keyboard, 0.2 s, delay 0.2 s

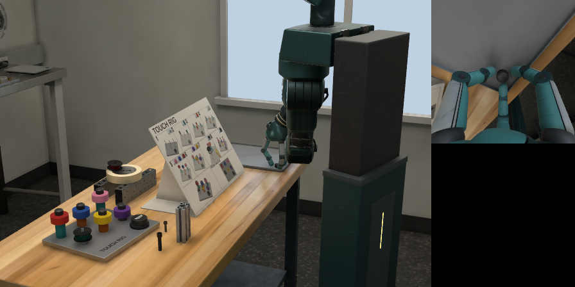R 221 760 2101, 0 100 0, 92 0 -39, 34, tips 0 -25 152, 22 12 152, -22 13 152. Base. Camera 780, 0 31 95, 100 1 0

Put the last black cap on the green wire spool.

> x29 thumb 0 5 0 index -5 -3 0 middle 5 -3 0
